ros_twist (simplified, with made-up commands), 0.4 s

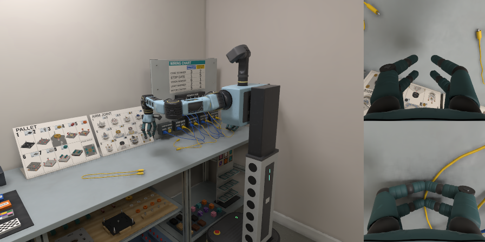R 386 -382 -4, -6 1 -100, 8 100 0, 0, tips 19 -4 108, 19 6 109, -19 5 108, -19 -6 108. L 437 453 160, 1 0 -100, -42 91 0, 24, tips 18 20 131, 19 -20 131, -19 -20 131, -19 20 131. Base. Camera -796 1304 626, 71 -66 -25, -68 -73 -2

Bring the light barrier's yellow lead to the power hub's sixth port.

right_twist: {linear: {x: -0.152, y: -0.044, z: 0.006}, angular: {x: 0.00, y: -0.01, z: 0.23}}
right_gripper: {position: 0.001}
right_thumb: {thumb_x: 0.000, thumb_y: 0.000, thumb_z: 0.000}
right_index: {index_x: 0.000, index_y: 0.000, index_z: 0.000}
right_middle: {middle_x: 0.000, middle_y: 0.000, middle_z: 0.000}
right_ring: {ring_x: 0.000, ring_y: 0.000, ring_z: 0.000}
left_twist: {linear: {x: -0.001, y: 0.000, z: 0.001}, angular: {x: 0.00, y: 0.00, z: 0.00}}
left_gripper: {position: 0.025}
left_thumb: {thumb_x: 0.000, thumb_y: 0.000, thumb_z: 0.000}
left_index: {index_x: 0.000, index_y: 0.000, index_z: 0.000}
left_middle: {middle_x: 0.000, middle_y: 0.000, middle_z: 0.000}
left_ring: {ring_x: 0.000, ring_y: 0.000, ring_z: 0.000}
cmd_vel: {linear: {x: 0.000, y: 0.000}, angular: {z: 0.000}}
